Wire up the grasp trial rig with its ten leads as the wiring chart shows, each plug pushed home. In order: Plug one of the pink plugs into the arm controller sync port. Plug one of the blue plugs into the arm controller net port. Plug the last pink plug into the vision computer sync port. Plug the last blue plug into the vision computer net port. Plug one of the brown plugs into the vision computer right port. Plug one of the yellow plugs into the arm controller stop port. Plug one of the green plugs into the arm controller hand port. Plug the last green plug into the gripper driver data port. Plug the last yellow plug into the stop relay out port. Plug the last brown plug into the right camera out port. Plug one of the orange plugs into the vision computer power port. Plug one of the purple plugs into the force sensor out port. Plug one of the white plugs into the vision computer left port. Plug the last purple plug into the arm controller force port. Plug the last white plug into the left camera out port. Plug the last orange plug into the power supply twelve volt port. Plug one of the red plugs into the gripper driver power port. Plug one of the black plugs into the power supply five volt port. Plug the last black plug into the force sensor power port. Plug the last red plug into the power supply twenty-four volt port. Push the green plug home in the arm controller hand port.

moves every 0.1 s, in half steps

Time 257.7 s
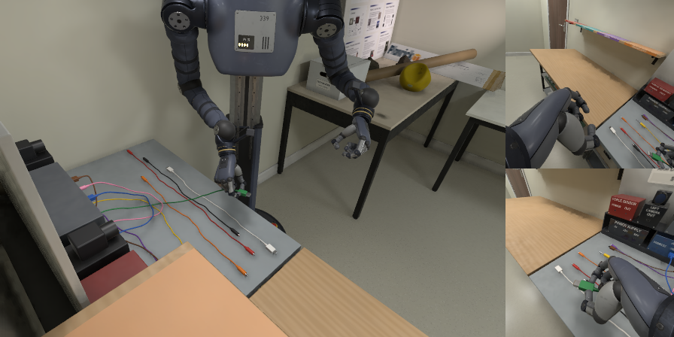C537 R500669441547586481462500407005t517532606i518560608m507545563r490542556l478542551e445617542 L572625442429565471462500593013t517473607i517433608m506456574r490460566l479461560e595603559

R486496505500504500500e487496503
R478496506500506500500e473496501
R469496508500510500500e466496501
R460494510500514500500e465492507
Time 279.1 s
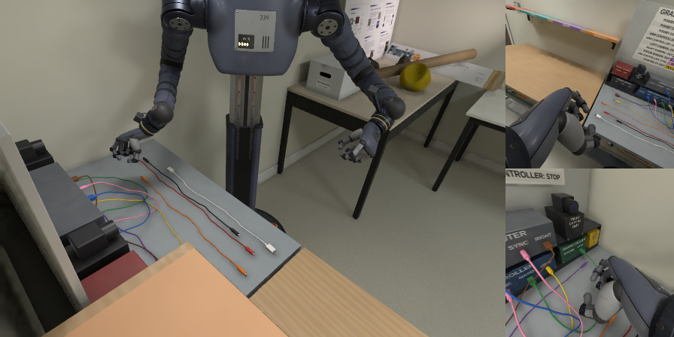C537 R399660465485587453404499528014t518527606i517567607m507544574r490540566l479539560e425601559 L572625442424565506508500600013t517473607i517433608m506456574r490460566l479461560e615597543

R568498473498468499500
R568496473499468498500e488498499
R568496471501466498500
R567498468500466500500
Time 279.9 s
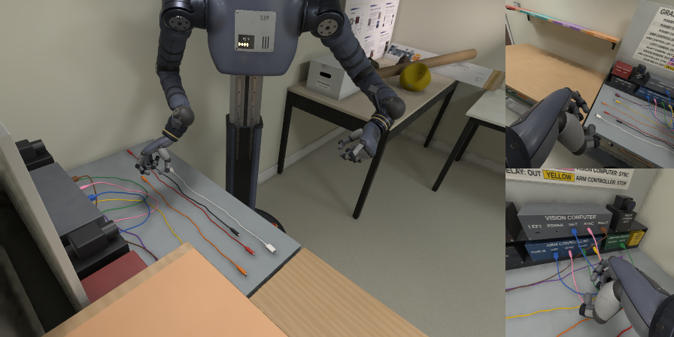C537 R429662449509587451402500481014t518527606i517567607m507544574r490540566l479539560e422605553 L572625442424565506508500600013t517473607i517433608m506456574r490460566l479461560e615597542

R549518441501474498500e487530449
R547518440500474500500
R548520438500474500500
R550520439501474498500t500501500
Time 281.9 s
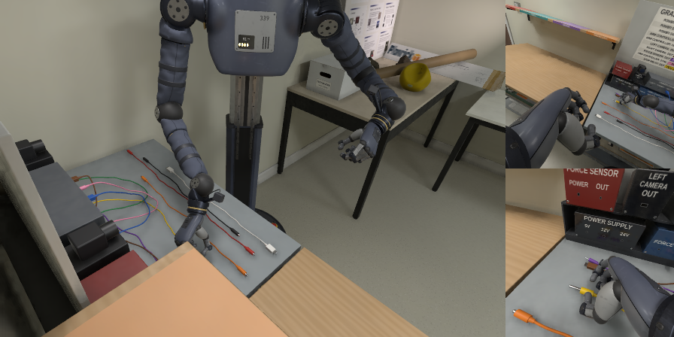C537 R472692390537586465430500429012t518528606i517566608m506543574r490541566l479539560e434624492 L572625442424565506508500600013t517473607i517433608m506456574r490460566l479461560e615598543

R499512502
hold
hold
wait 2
R500502500
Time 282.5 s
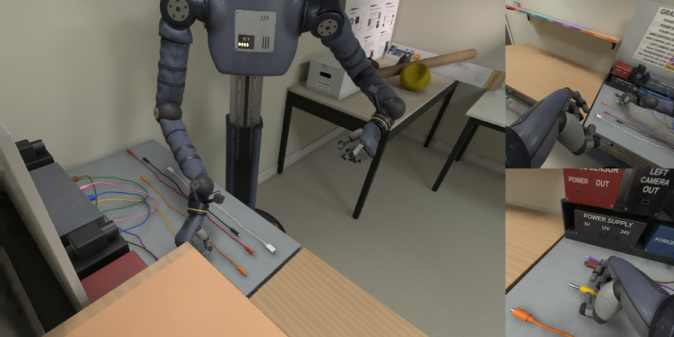C537 R471692390536586465430500429012t518528606i517566608m506543574r490541566l479539560e434623491 L572625442424565506508500600013t517473607i517433608m506456574r490460566l479461560e615597542

R498506499
R496508499
R496510499499500498500
R498512499
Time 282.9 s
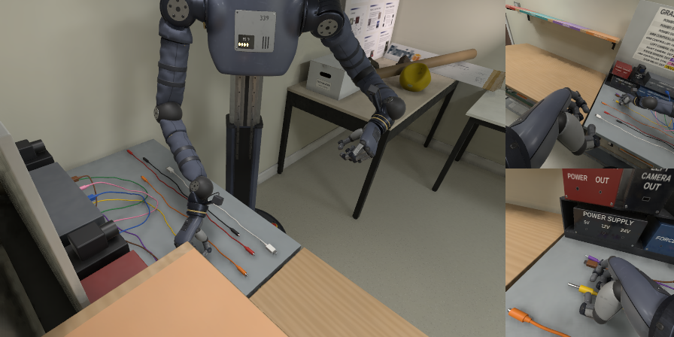C537 R471694390537586464430500429012t518528606i517566608m506543574r490541566l479539560e434623490 L572625442424565506508500600013t517473607i517433608m506456574r490460566l479461560e615597542

R500512500
R500512500
R500510500
R498510499
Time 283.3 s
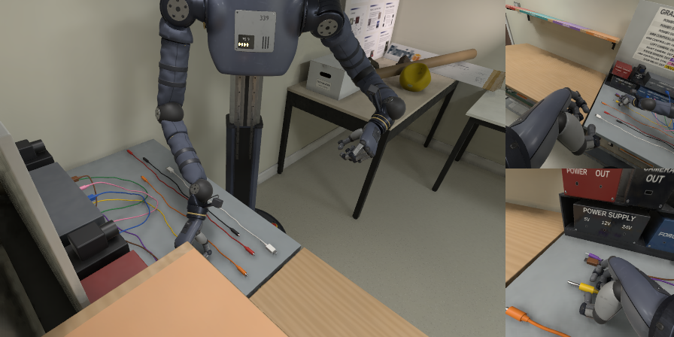C537 R471697390537586464430501429012t518528606i517566608m506543574r490541566l479539560e435623490 L572625442424565506508500600013t517473607i517433608m506456574r490460566l479461560e615597542

R498510499
R498508499
R499506502
R501504502
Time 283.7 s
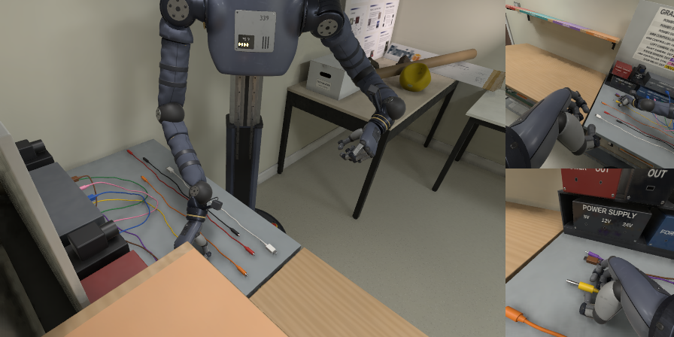C537 R471699390537586464430501429012t518528606i517566608m506543574r490541566l479539560e436623490 L572625442424565506508500600013t517473607i517433608m506456574r490460566l479461560e615597543

R502504501
R500504500
hold
R500504500
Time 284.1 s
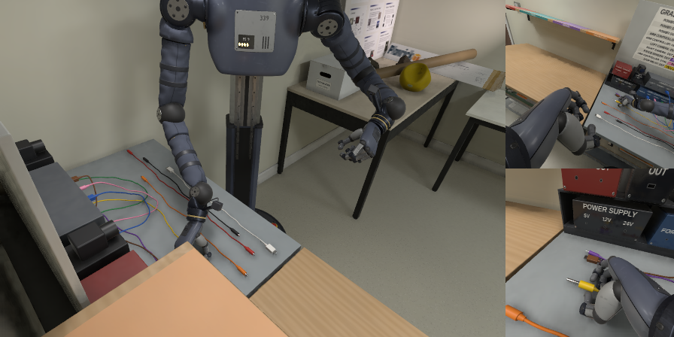C537 R471699390537586464430501429012t518528606i517566608m506543574r490541566l479539560e436623489 L572625442424565506508500600013t517473607i517433608m506456574r490460566l479461560e615597542

R500504500
R500500500
hold
hold
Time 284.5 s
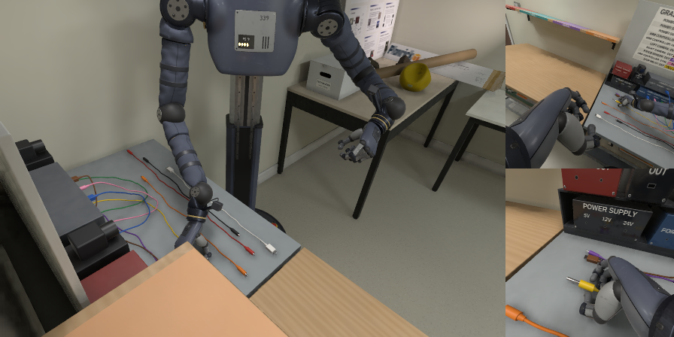C537 R471699390537586464430501429012t518528606i518566608m506543574r490541566l479539560e437623489 L572625442424565506508500600013t517473607i517433608m506456574r490460566l479461560e615597542

hold
Ri500501500
hold
hold
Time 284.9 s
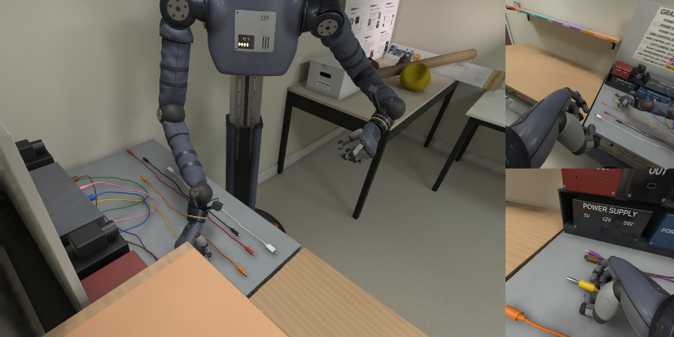C537 R471699390537586464430501429012t518528606i518566608m506543574r490541566l479539560e437623489 L572625442424565506508500600013t517473607i517433608m506456574r490460566l479461560e615597542

hold
R499502502t500502500i500498500
Rt500505500i500495500
hold
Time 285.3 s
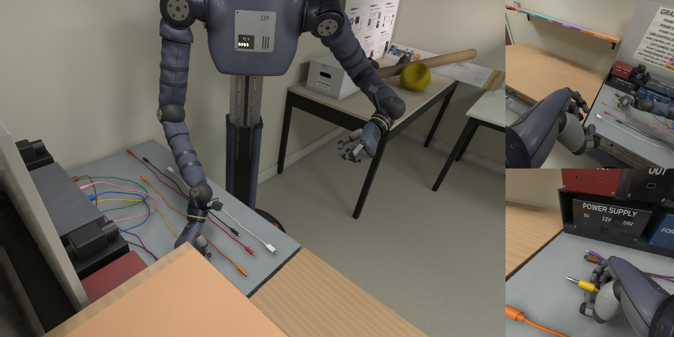C537 R471699390537586464430500429009t518530606i518565608m506543574r490541566l479539560e437623489 L572625442424565506508500600013t517473607i517433608m506456574r490460566l479461560e615597542

R500502500i501495500
Ri501495500
hold
Rt500498500i500499500
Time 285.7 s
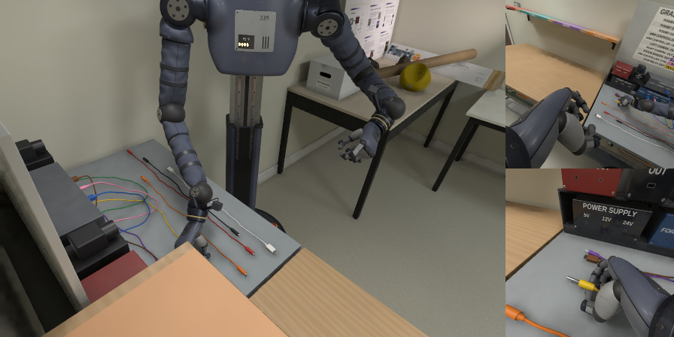C537 R471699390537586464430501429004t518533606i519560608m506543574r490541566l479539560e437623489 L572625442424565506508501600013t517473607i517433608m506456574r490460566l479461560e615597542

Rt500501499i500497499m500500499r500500499l500500499
Rt500505498i500495498m500500497r500500497l500500497
R500502500l501500497
Rt500505498i501495498m500500497r500500497
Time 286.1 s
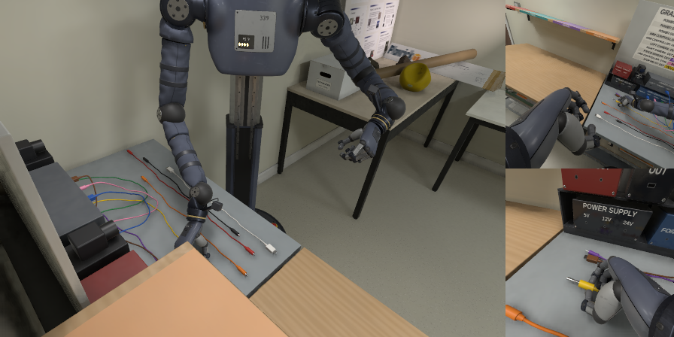C537 R471700390537586464430500429003t518533606i518558607m506544572r490541564l479539558e437623489 L572625442424565506508500600013t517473607i517433608m506456574r490460566l479461560e615597542

Rt500505498m500500497r500500497l501501497
Ri501494498m500500497
R500500500m500500497r500500497
R500494500m500500497r500500497l500500498
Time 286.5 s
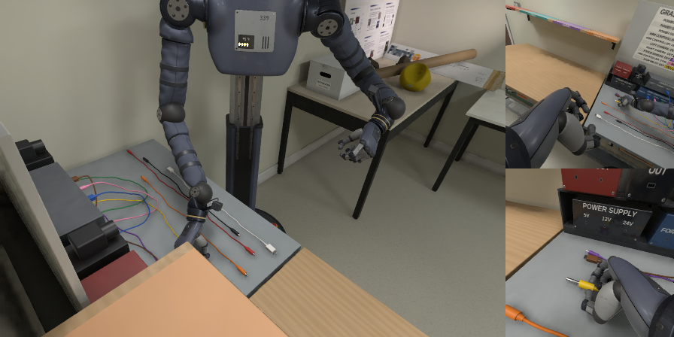C537 R471699390537586464430501429002t518533606i518558608m507544568r490541561l479540555e437623489 L572625442424565506508500600013t517473607i517433608m506456574r490460566l479461560e615597542

R499486502i501495498m500500497l500500498
R500476506t500502499i500497498m500500497r500501497l500500498
R499468510498502499500m500501499r499501499l500501499
R496462522498504501500m500501501r499501500l500501500
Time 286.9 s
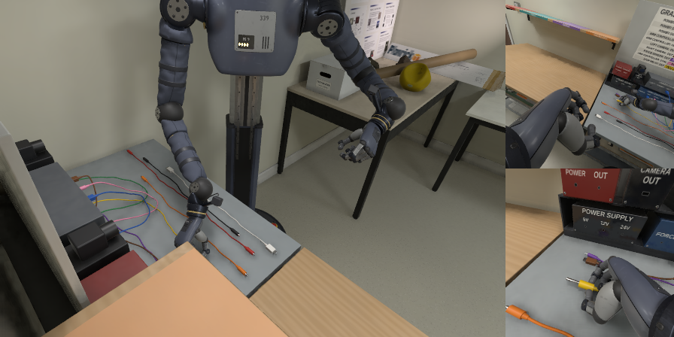C537 R471695391537585463429500429003t518533606i518559608m507544565r490541558l479540553e434624492 L572625442424565506508500600013t517473607i517433608m506456574r490460566l479461560e615597542

R496464536499508502500t500501499m500500502r500501502l500500501
R496466545500510500500t500502499
R497470549500512500500r500500501e489500547
R497472549502512501500t500503498i501495498
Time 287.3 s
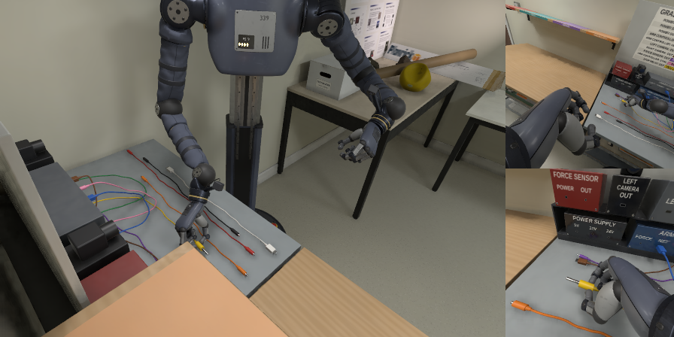C537 R469687401534586461425500434003t518533606i518559608m507544567r490542559l479540554e432624502 L572625442424565506508500600013t517473607i517433608m506456574r490460566l479461560e615597542

R499474548502512501500m500501499r500500499l500501499
R497474547500512500500t500504498i501494498m500501498r500501498
R499474548500510500500t500505498i501494497m500500497l500501498
R497474549500512500500m500500497r500501498
